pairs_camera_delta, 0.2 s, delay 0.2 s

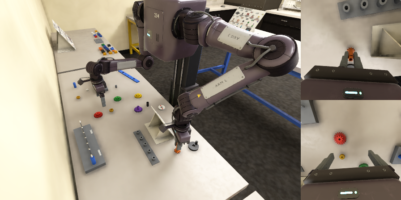R -303 -4 1032, 0 80 60, -50 -52 69, 110. L 131 217 802, -1 80 60, -22 -58 78, 16. Base. Camera 699, 0 -80 -60

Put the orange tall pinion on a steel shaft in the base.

R: position x=+0 y=+0 z=+0 rotation rx=-0.1 ry=+0.0 rz=+0.0 | L: position x=+1 y=-8 z=-5 grip=-16 | base forward=+0 left=+0 turn_left=+0.0
